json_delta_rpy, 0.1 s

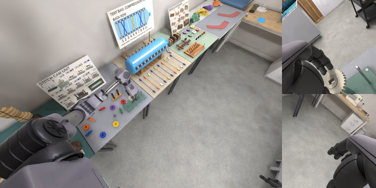R 455 -425 312, 0 0 -100, 100 0 0, 96, tips 15 -12 123, 26 105 124, 5 106 125, -16 106 122, -40 102 103. L 418 365 136, 0 1 -100, 1 100 1, 49, tips 15 -14 125, 23 -78 125, 5 -77 125, -12 -43 56, -28 -40 51. Base. Head 45 62. Camera 205 45 899, 33 33 -88, 71 -71 0

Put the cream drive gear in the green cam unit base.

{"left": {"position": {"x": -0.1, "y": 0.2, "z": -3.7}, "grip": 0.35}}
